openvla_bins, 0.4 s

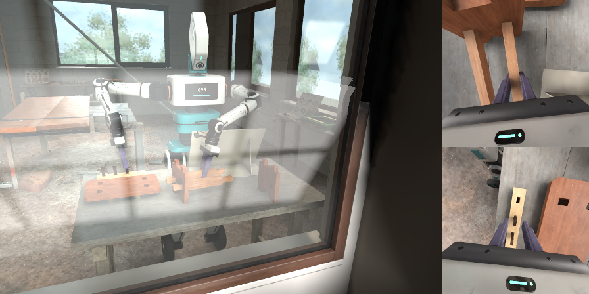R -515 95 1613, 10 93 35, 36 29 -89, 38. L -92 142 1518, -26 95 18, -46 -28 85, 24. Base. Camera 668, 2 -95 -30

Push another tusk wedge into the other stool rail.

128 138 132 127 130 128 75 128 128 128 128 128 128 0 128 128 128
